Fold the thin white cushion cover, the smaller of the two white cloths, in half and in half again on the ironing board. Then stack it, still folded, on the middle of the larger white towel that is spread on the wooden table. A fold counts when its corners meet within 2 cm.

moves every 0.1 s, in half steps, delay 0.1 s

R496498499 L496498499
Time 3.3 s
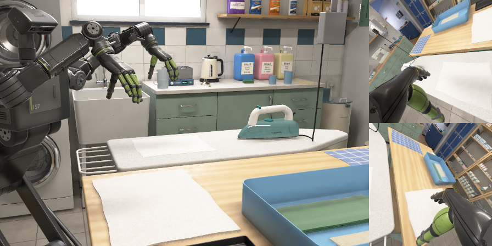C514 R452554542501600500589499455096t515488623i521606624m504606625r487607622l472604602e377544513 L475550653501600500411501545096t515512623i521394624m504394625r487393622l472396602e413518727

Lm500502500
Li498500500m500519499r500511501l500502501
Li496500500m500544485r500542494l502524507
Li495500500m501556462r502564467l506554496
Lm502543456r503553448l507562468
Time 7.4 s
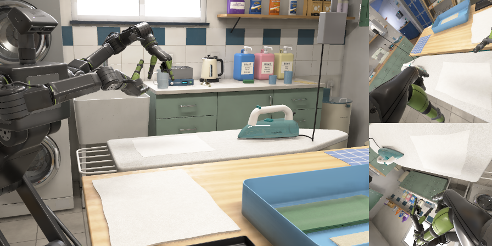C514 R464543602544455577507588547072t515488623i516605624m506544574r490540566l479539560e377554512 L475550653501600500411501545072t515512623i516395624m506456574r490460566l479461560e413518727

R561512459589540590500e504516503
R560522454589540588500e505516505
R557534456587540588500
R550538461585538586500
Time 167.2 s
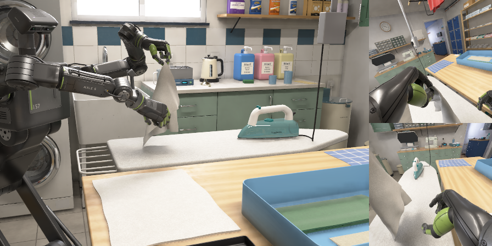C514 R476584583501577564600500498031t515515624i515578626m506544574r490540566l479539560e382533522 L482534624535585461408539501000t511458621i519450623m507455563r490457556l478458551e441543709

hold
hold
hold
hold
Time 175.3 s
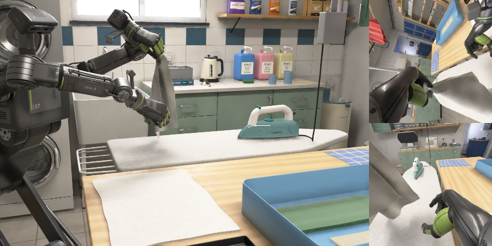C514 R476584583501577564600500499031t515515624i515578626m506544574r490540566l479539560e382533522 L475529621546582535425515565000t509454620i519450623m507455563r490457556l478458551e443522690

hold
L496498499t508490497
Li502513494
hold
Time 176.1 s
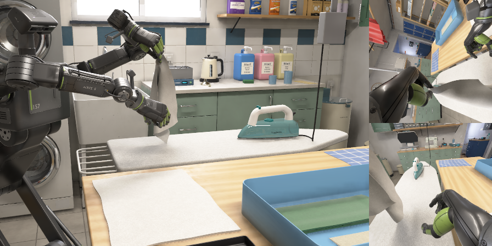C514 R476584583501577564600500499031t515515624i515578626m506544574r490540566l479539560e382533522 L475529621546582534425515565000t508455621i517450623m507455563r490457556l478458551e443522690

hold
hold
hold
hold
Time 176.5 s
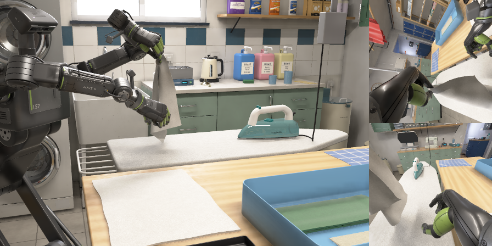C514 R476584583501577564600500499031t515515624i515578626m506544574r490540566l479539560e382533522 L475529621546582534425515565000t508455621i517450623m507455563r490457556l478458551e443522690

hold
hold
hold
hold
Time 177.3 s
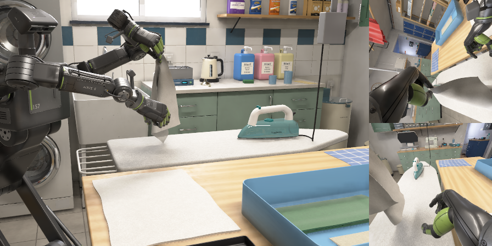C514 R476584583501577564600500499031t515515624i515578626m506544574r490540566l479539560e382533522 L475529621546582534425515565000t508455621i517450623m507455563r490457556l478458551e443522690

hold
hold
hold
hold
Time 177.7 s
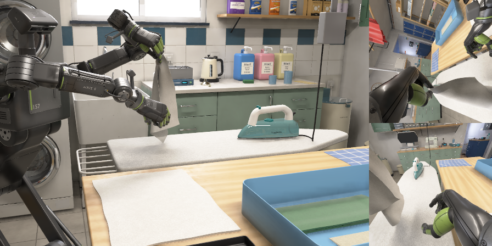C514 R476584583501577564600500499031t515515624i515578626m506544574r490540566l479539560e382533522 L475529621546582534425515565000t508455621i517450623m507455563r490457556l478458551e443522690

hold
hold
hold
hold
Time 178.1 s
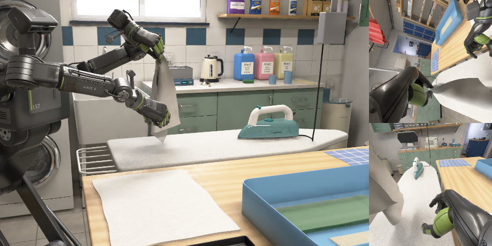C514 R476584583501577564600500499031t515515624i515578626m506544574r490540566l479539560e382533522 L475529621546582534425515565000t508455621i517450623m507455563r490457556l478458551e443522690

hold
hold
hold
hold
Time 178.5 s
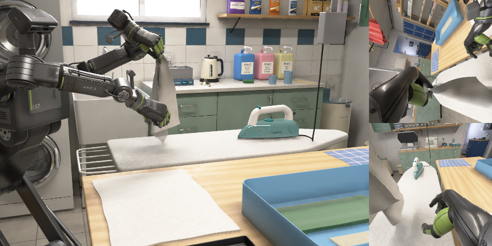C514 R476584583501577564600500499031t515515624i515578626m506544574r490540566l479539560e382533522 L475529621546582534425515565000t508455621i517450623m507455563r490457556l478458551e443522690

hold
hold
hold
hold
hold
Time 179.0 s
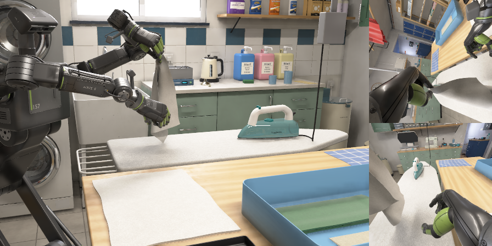C514 R476584583501577564600500499031t515515624i515578626m506544574r490540566l479539560e382533522 L475529621546582534425515565000t508455621i517450623m507455563r490457556l478458551e443522690

hold
hold
hold
hold
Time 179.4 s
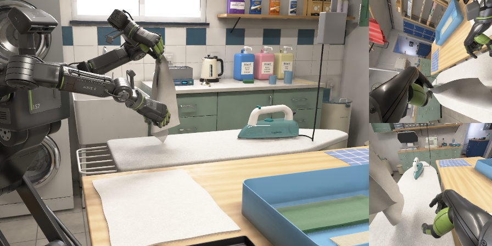C514 R476584583501577564600500499031t515515624i515578626m506544574r490540566l479539560e382533522 L475529621546582534425515565000t508455621i517450623m507455563r490457556l478458551e443522690

hold
R498486508512496502500t500502501i500497500
R499476516522490502500t500504500i500496499
R500470522526488503500t501512499i501488498m500500498r500500498l500501498e508562491
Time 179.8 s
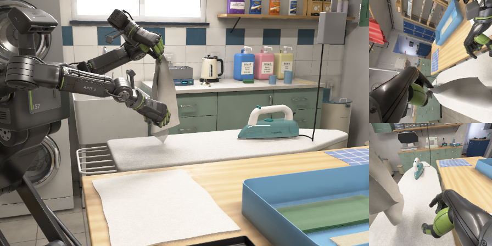C514 R476583584500575567600501500030t515516624i515577626m506544574r490540566l479539560e383535521 L475529621546582534425515565000t508455621i517450623m507455563r490457556l478458551e443522690

R499468528528486503500t500504499i500496499m500499500r500500499l500500499e516566501
R498468534530486502500t501510499i501490499m500500498r500500498l500500498e519568508
R497470538532486502500t500496501i500505501m500500502r500500501l500500501e518568514
R494476542532486504500e522562523
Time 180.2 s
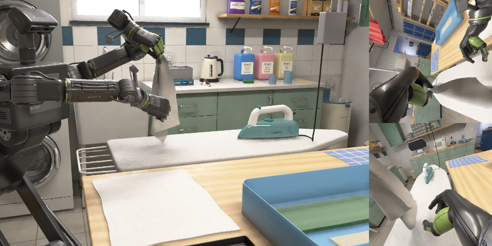C514 R476576591491560580599502510018t515524624i516569624m506543573r490540565l479539558e385548521 L475530621546582534425515565000t508455621i517450623m507455563r490457556l478458551e443522690

R494484544530486504500i499507501e517556526
R491494547530486502500e519562530
R489498545526488501500e515556529
R488506540518492501500e512544525
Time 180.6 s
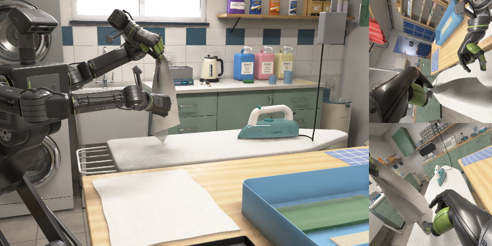C514 R475572601480540590598501521024t515520625i515574625m506544575r490540566l479539559e389560526 L475529621546582534425515565000t508455621i517450623m507455563r490457556l478458551e443522690

R489506535510496502500
R491504525
R490504519 L496496499
hold
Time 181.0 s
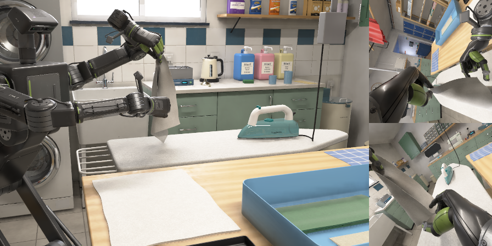C514 R473573608476531592597500525024t515520625i515574625m506544575r490540566l479539559e390566529 L475530621546582534425515565000t508455621i517450623m507455563r490457556l478458551e443522690

R496500501
hold
hold
R498496500t500507500i500495500
R500496500
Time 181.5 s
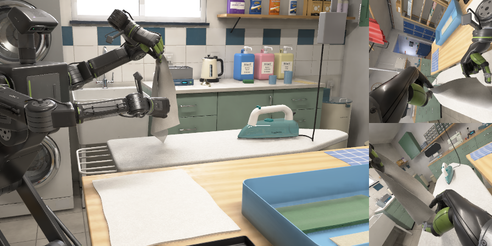C514 R472574609476532592597500525024t515520625i515574625m506544575r490540566l479539559e390567529 L475529621546582534425515565000t508455621i517450623m507455563r490457556l478458551e443522690

hold
R498496500t500505500i500495500
R498496500t500505500i500495500
R500496500t500505500i500495500
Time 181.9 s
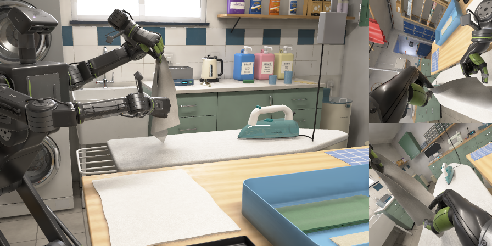C514 R473574610476532592597500525015t515527625i515569625m506544575r490540566l479539559e391567530 L475529621546582534425515565000t508455621i517450623m507455563r490457556l478458551e443522690

Rt500505500i500495500
R498496500t499505500i500495500
R498496500t499505500i500495500
R498496500t500505500i501495500
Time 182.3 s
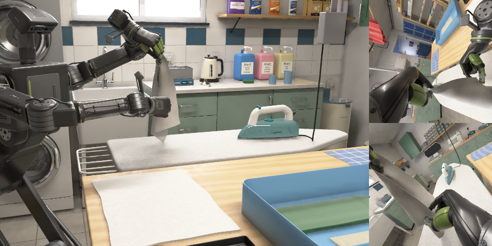C514 R473574610476532592597500525005t515533625i515562626m506544575r490540566l479539559e391566530 L475529621546582534425515565000t508455621i517450623m507455563r490457556l478458551e443522690

Rt500505500i500495500
Rt500505500i500495500
Rt500506500i501495500
Ri501494500
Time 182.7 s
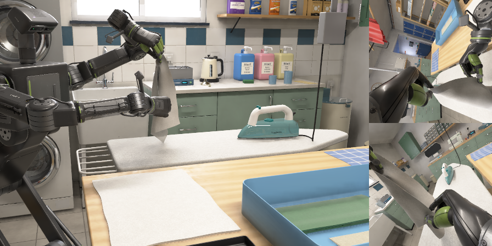C514 R474573610476532592597500525000t515539625i516557626m506544575r490540566l479539559e391566531 L475529621546582534425515565000t508455621i517450623m507455563r490457556l478458551e443522690

Rt501506498i501495498m500500499
Rt501515495i502486495m500500497r500500497l500500498
Rt502523491i503479491
Rt503523491i504477491m500500497r500500497l501500497
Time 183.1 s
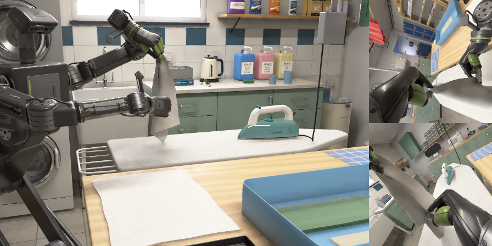C514 R474573610476532592597500525000t515541625i516555626m506544574r490540566l479539559e391566531 L475529621546582534425515565000t508455621i517450623m507455563r490457556l478458551e443522690

Rm500500497r500500497
Ri502478490m500500497r500500497l501501498
R498498498m500500497r500500497l500500498
Rt503523491m500500497r500500497l500500498
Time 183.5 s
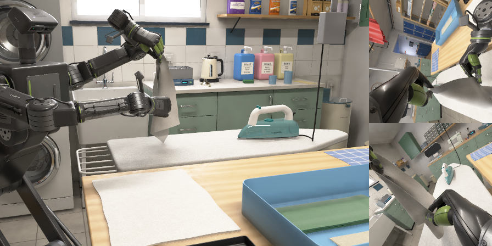C514 R474573610476532592597500525000t514541625i516554626m507544570r490540562l479540556e391566531 L475529621546582534425515565000t508455621i517450623m507455563r490457556l478458551e443522690

Rm500500497l500500498
Rm500500497r500501497l500501498
Rm500500497l500501498
Rm500500497l500501498
Rm500501498r499501499
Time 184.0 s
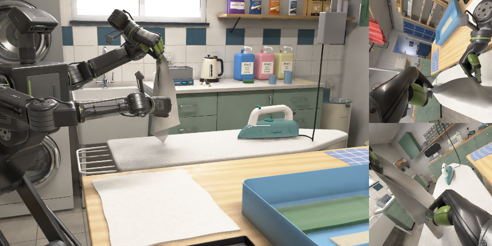C514 R474574610476532592597500525000t514542625i516554626m507544565r490541558l479541553e391566531 L475529621546582534425515565000t508455621i517450623m507455563r490457556l478458551e443522690

Rl500501499
Rm500501499r500501499
Rr500501499
hold
Rr500501499
hold
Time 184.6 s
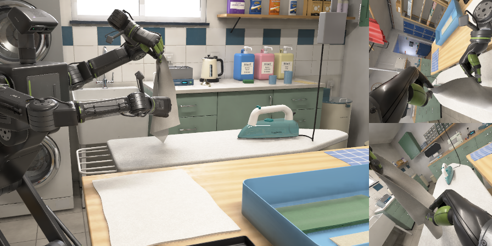C514 R474574610476532592597500525000t514542625i516554626m507545563r490542556l478542551e391566531 L475529621546582534425515565000t508455621i517450623m507455563r490457556l478458551e443522690

hold
hold
hold
hold
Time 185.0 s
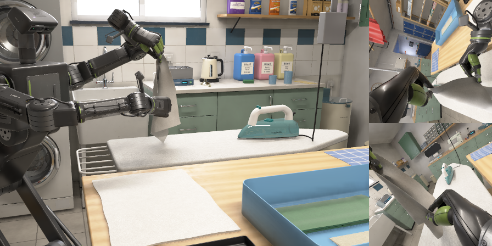C514 R474574610476532592597500525000t513542625i516554626m507545563r490543556l478542551e391566531 L475529621546582534425515565000t508455621i517450623m507455563r490457556l478458551e443522690

hold
hold
hold
hold
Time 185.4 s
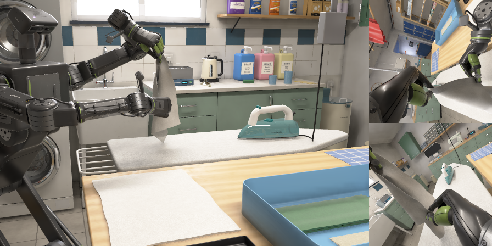C514 R474574610476532592597500525000t513542625i516554626m507545563r490543556l478542551e391566531 L475529621546582534425515565000t508455621i517450623m507455563r490457556l478458551e443522690

hold
hold
hold
hold
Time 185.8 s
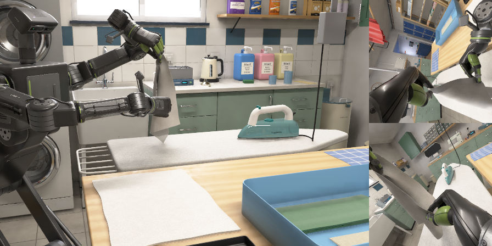C514 R474574610476532592597500525000t513542625i516554626m507545563r490543556l478542551e391566531 L475529621546582534425515565000t508455621i517450623m507455563r490457556l478458551e443522690

hold
hold
hold
hold
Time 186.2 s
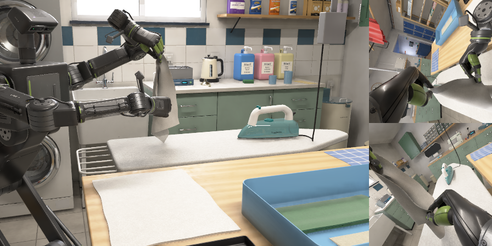C514 R474574610476532592597500525000t513542625i516554626m507545563r490543556l478542551e391566531 L475529621546582534425515565000t508455621i517450623m507455563r490457556l478458551e443522690

hold
hold
hold
hold
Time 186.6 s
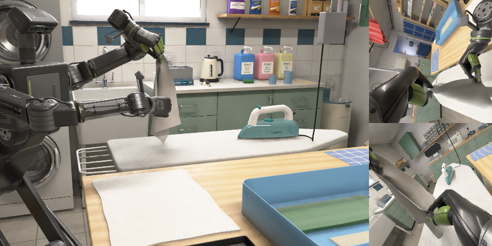C514 R474574610476532592597500525000t513542625i516554626m507545563r490543556l478542551e391566531 L475529621546582534425515565000t508455621i517450623m507455563r490457556l478458551e443522690

hold
hold
hold
hold
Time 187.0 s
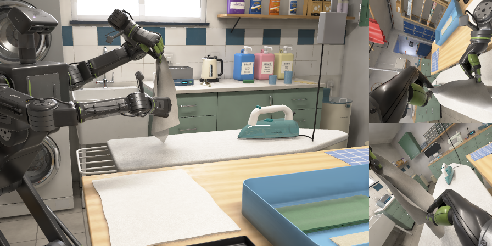C514 R474573610476532592597500525000t513542625i516553626m507545563r490543556l478542551e391566531 L475529621546582534425515565000t508455621i517450623m507455563r490457556l478458551e443522690

hold
hold
hold
hold
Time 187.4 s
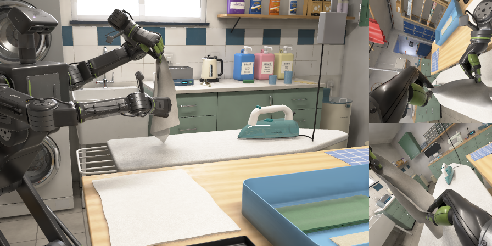C514 R474574610476532592597500525000t513542625i516553626m507545563r490543556l478542551e391566531 L475529621546582534425515565000t508455621i517450623m507455563r490457556l478458551e443522690

hold
hold
hold
hold
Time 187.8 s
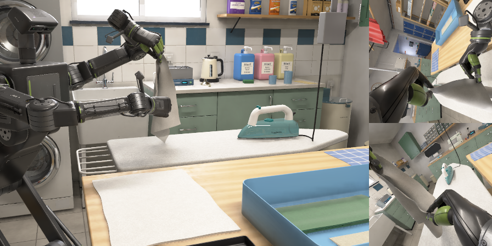C514 R474574610476532592597500525000t513542625i516553626m507545563r490543556l478542551e391566531 L475529621546582534425515565000t508455621i517450623m507455563r490457556l478458551e443522690

hold
hold
hold
hold
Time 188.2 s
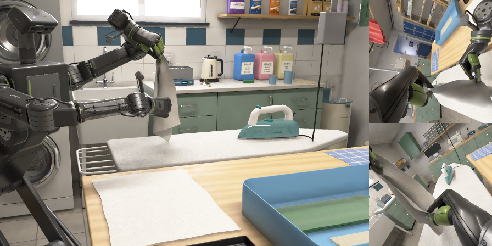C514 R474574610476532592597500525000t513542625i516553626m507545563r490543556l478542551e391566531 L475529621546582534425515565000t508455621i517450623m507455563r490457556l478458551e443522690

R498494489494502497500 L502498502494496501500
R500488480487506493500 L505498505487490502500
R501484472483508493500 L511498508485488501500
R504480468481506492500 L512498510485488501500t508489496
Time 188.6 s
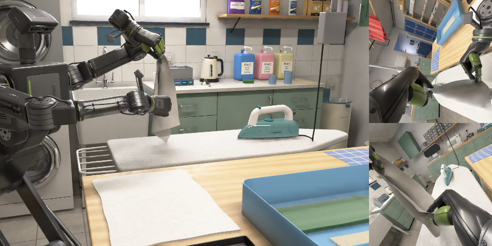C514 R474573608479536591597499523000t513542625i516553626m507545563r490543556l478542551e391564529 L476530622544584532423517562000t508455621i517450623m507455563r490457556l478458551e443523691

R507478465479506492500 L514498511483486503500
R508476467479508494500 L514500511483486503500
R508474469479510494500 L514502511483486503500i502513494
R508472469479508492500 L514504511483486503500
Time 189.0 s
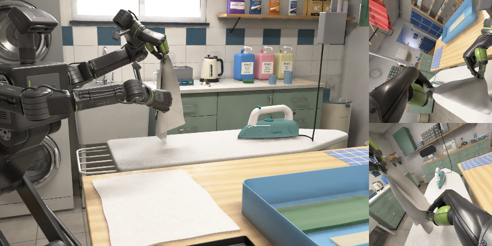C514 R477570600486550585598497518000t513542625i516554626m507545563r490543556l478542551e389556526 L480530624540588526417522551000t508455621i517450623m507455563r490457556l478458551e443525693

R510472471479508492500 L514504511481486503500
R511470474477508492500 L514506511481484504500
R510468478478510490500e495446503 L513506509481484504500t508488496
R510466480478510490500 L513506509481484503500
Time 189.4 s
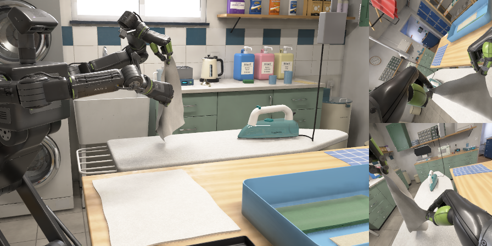C514 R480564594494564577599494512000t513542625i516554626m507545563r490543556l478542551e388546525 L483532626535592517411526539000t508456621i517450623m507455563r490457556l478458551e443528695

R510464480477508492500 L513508509481486503500
R512464482477508492500 L511508508481486503500i502513494
R513464484477510492500 L511510508481484503500
R513464486477510492500 L513510509481484503500t508487495
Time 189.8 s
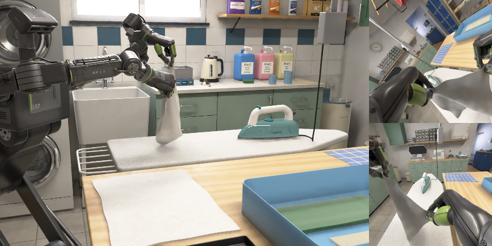C514 R483558589504576565599489507000t513542625i516554626m507545563r490543556l478542551e387536527 L486534628531595508407528525000t508456622i517450623m507455563r490457556l478458551e443531698

R512462488477508492500 L511510506481486503500
R512462490479508492500t505522491 L509510506481486504500
R512462492479510492500 L509512506481486504500
R511462498479508492500 L511512506483486503500i502513494
